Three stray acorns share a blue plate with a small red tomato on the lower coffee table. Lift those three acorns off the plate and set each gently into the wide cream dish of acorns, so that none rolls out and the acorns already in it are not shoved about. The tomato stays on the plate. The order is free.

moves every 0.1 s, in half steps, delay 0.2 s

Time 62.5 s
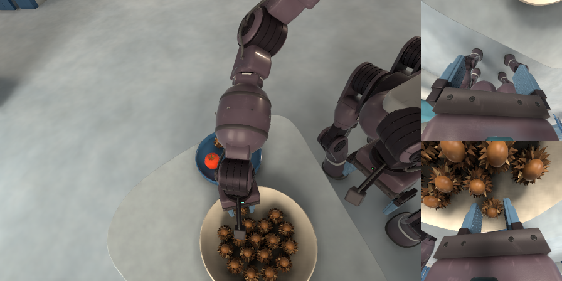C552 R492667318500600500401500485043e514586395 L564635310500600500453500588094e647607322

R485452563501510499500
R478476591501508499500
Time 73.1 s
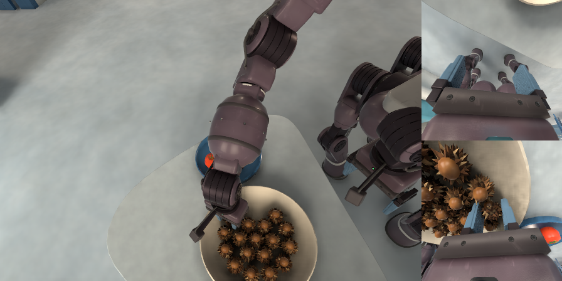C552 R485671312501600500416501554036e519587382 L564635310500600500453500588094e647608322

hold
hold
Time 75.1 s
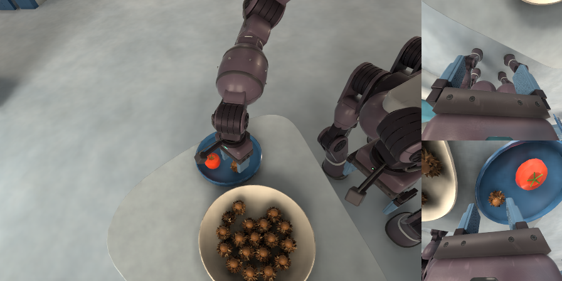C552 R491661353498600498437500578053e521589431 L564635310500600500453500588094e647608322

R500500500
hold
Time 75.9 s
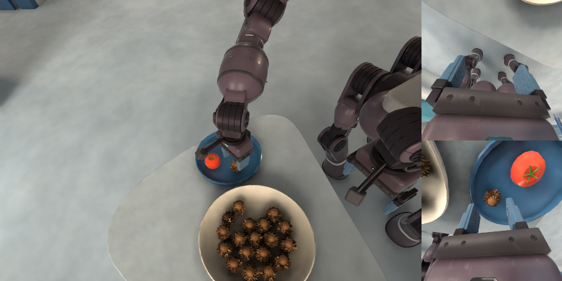C552 R491664353498600498438500579053e522590431 L564635310500600500453500588094e647608322

R499534501
R500528500
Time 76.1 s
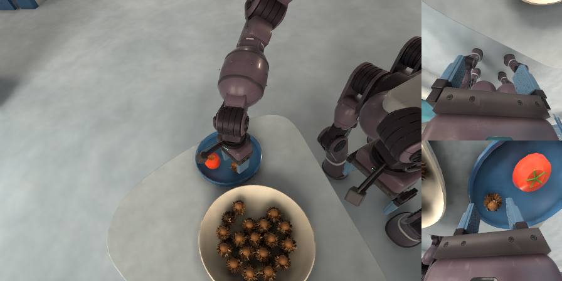C552 R491668353498600498438500579053e522591429 L564635310500600500453500588094e647608322

R500518500
R500512500
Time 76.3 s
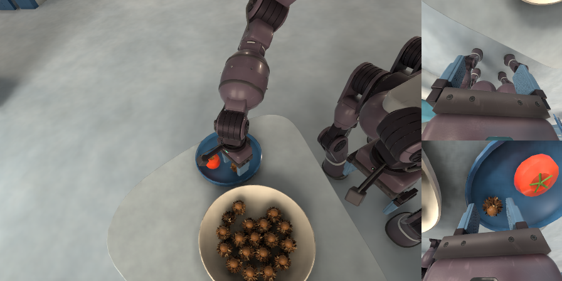C552 R491671353498600498438500579053e523591428 L564635310500600500453500588094e647608322

hold
hold
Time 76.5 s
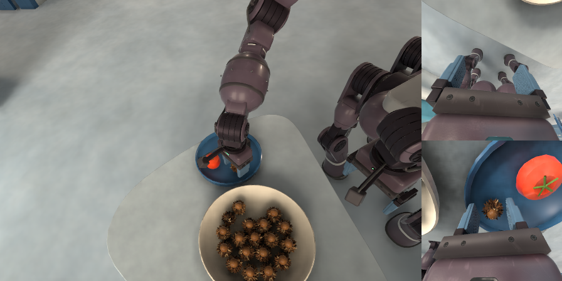C552 R491672353498600498438500579053e523592427 L564635310500600500453500588094e647608322

hold
R500500500500500500477
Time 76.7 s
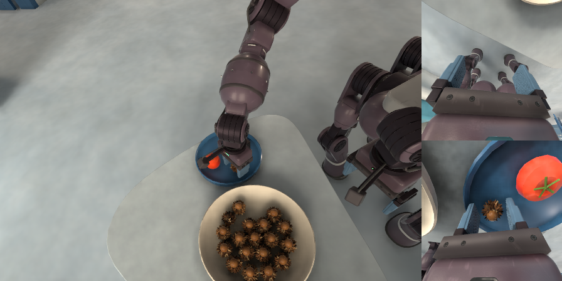C552 R491672353498600498438500579053e524592427 L564635310500600500453500588094e647608322

hold
hold
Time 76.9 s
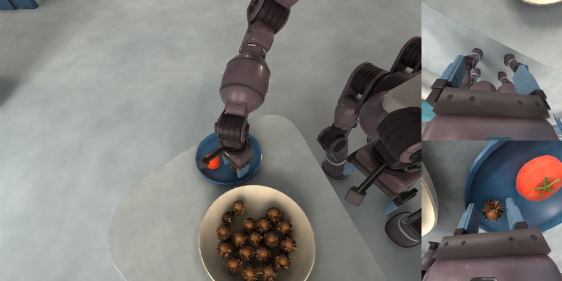C552 R491672353498600498438500579053e524592427 L564635310500600500453500588094e647608322

hold
hold
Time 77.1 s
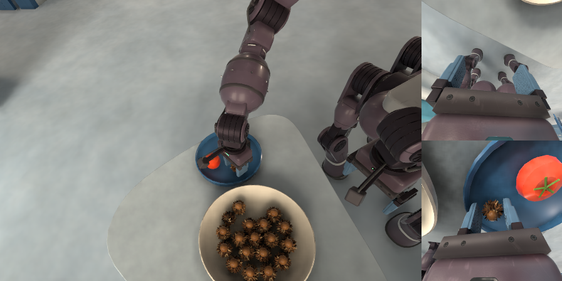C552 R491672353498600498438500579036e524592427 L564635310500600500453500588094e647608322

hold
R500492500
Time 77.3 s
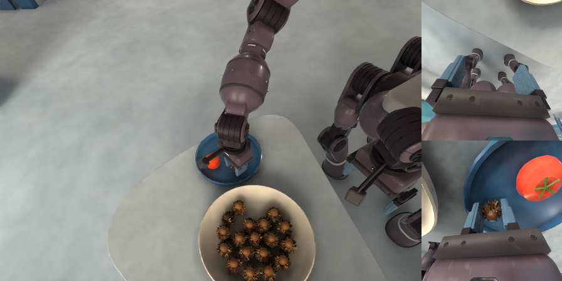C552 R491672353498600498438500579035e524592427 L564635310500600500453500588094e647608322

R500478500
R500460500
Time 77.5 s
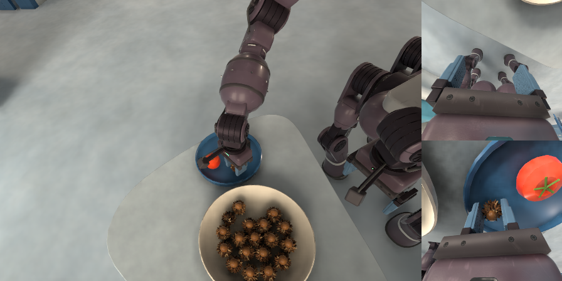C552 R491672353498600498438500579035e523592428 L564635310500600500453500588094e647608322

R500442500
R500440500
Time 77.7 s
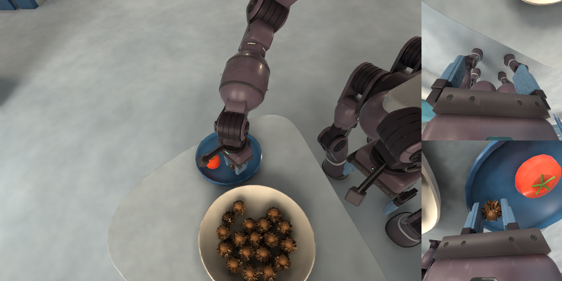C552 R491668353498600498438500579035e523591429 L564635310500600500453500588094e647608322

R499450501
R500468500
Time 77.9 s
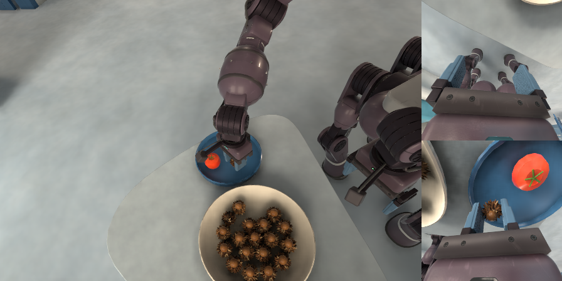C552 R491661353498600498438500579035e522589432 L564635310500600500453500588094e647608322

hold
hold
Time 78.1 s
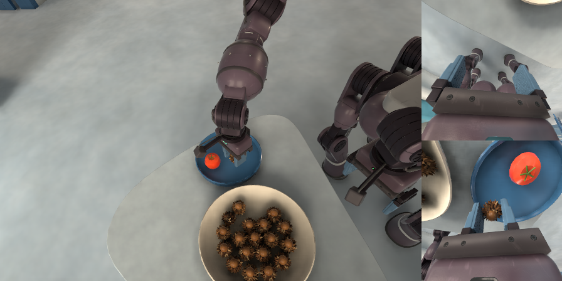C552 R491658353498600498438500579035e521588433 L564635310500600500453500588094e647608322

hold
hold
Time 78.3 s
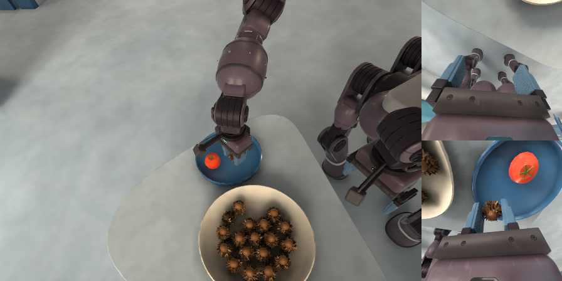C552 R491657353498600498438500579035e521588433 L564635310500600500453500588094e647608322

R501496490500514500500
R505492477501528499500
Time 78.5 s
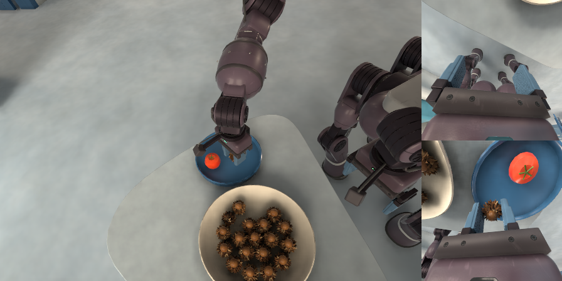C552 R491657353498600498438500579035e521588433 L564635310500600500453500588094e647608322

R511490461501532499500
R515488448501532499500e504514455
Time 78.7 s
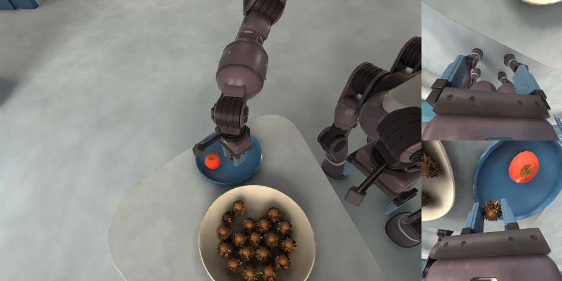C552 R491657351498600498446500584035e522590431 L564635310500600500453500588094e647608322

R517488434501532499500
R520492423501532499500
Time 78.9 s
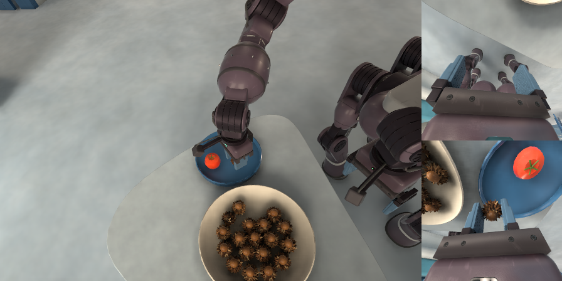C552 R493656346499600499456500590035e522591426 L564635310500600500453500588094e647608322

R524496416501532499500
R522500414501534499500
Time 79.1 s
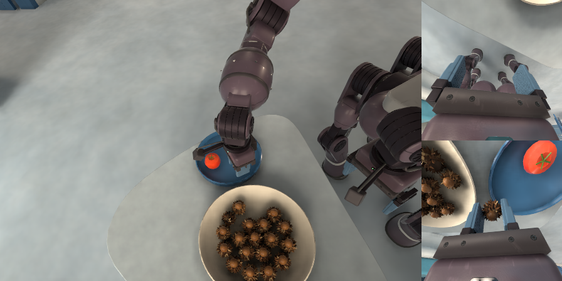C552 R495655338499600500467500594035e523593419 L564635310500600500453500588094e647607322

R521512421501534499500
R517530434500530500500
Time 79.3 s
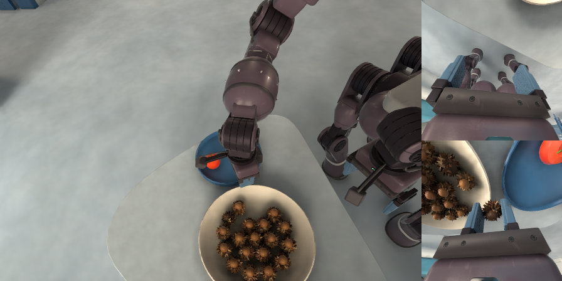C552 R497654330500600500478500598035e525595411 L564635310500600500453500588094e647607322

R511542459500518500500
R505546480
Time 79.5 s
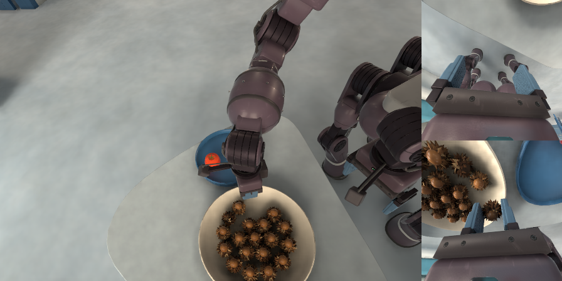C552 R499657323500600501489499599035e528597403 L564635310500600500453500588094e647607322

R503544494
R501538499
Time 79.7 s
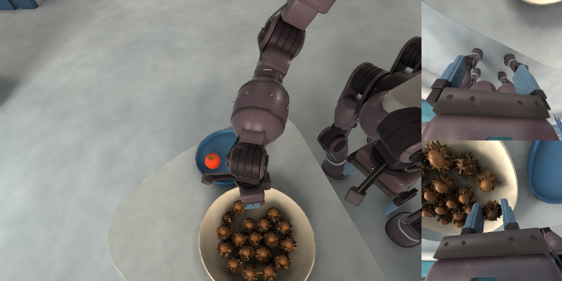C552 R500662320501600501492499600035e529597399 L564635310500600500453500588094e647607322

R500530500
R499524501
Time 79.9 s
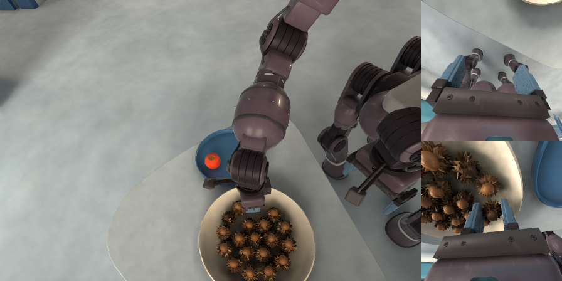C552 R500666320501600501492500600035e530597397 L564635310500600500453500588094e647607322

R501516501
R501508499500502500514
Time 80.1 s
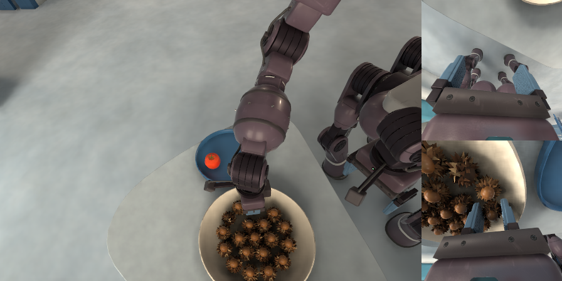C552 R500669320500600501492499600035e530598397 L564635310500600500453500588094e647607322

R500504500500502500508
hold
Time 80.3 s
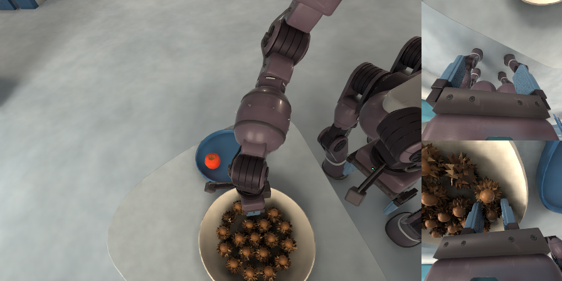C552 R500670320500600501493499600035e531598396 L564635310500600500453500588094e647607322

hold
hold
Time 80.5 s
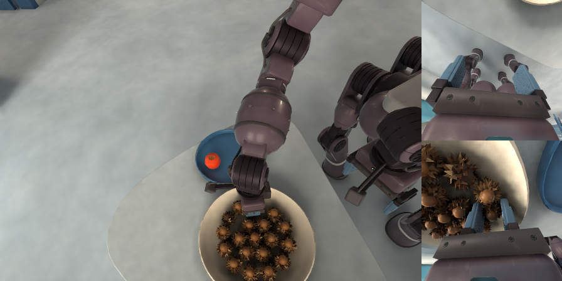C552 R500670320500600501493500600035e531598396 L564635310500600500453500588094e647607322

hold
hold
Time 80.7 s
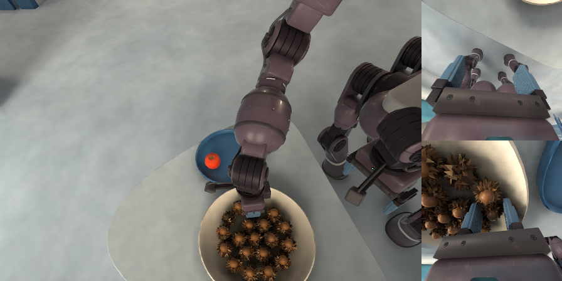C552 R500670320500600500493500600043e531598396 L564635310500600500453500588094e647607322

hold
R500484500
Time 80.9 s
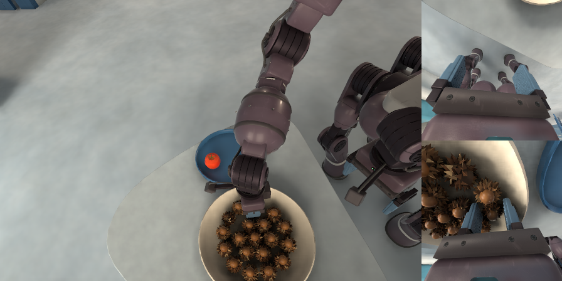C552 R500670320500600500493500600043e531598396 L564635310500600500453500588094e647607322

R500464500e488496516
R500438503e481494526
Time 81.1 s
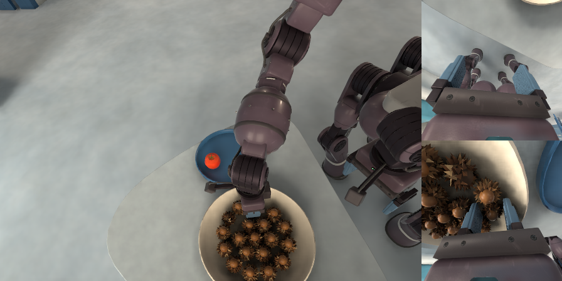C552 R500669320500600501493499600043e531598397 L564635310500600500453500588094e647607322

R502422510500500500540
R508418535499500499540
